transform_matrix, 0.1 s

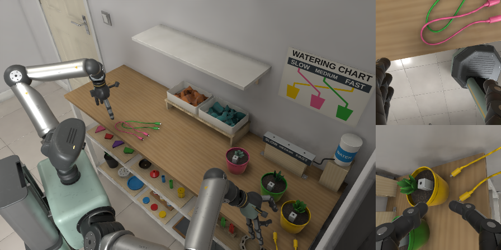R 617 -438 138, 64 -41 -66, -77 -32 -55, 29, tips 0 -24 145, 23 102 129, 0 23 147, -23 102 129. L 327 453 168, 0 0 -100, 0 -100 0, 126, tips 0 76 145, 23 -74 147, 0 -74 147, -23 -74 147. Base. Camera 86 -764 1107, 38 63 -68, 85 -53 -3
right matrix: -0.012 -0.772 0.635 0.617 -0.855 -0.321 -0.407 -0.438 0.518 -0.548 -0.656 0.138; gripper: 0.029; thumb: 0.000 -0.024 0.145; index: 0.023 0.102 0.129; middle: 0.000 0.023 0.147; ring: -0.023 0.102 0.129
left matrix: 1.000 0.000 -0.002 0.327 0.000 -1.000 -0.001 0.453 -0.002 0.001 -1.000 0.168; gripper: 0.126; thumb: 0.000 0.076 0.145; index: 0.023 -0.074 0.147; middle: 0.000 -0.074 0.147; ring: -0.023 -0.074 0.147
base: 0.000 0.000 0.000

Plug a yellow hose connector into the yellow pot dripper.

right matrix: -0.070 -0.817 0.573 0.613 -0.904 -0.192 -0.383 -0.439 0.423 -0.544 -0.725 0.136; gripper: 0.032; thumb: 0.000 -0.025 0.145; middle: 0.000 0.024 0.147
left matrix: 1.000 0.000 -0.003 0.327 0.000 -1.000 -0.002 0.454 -0.003 0.002 -1.000 0.168
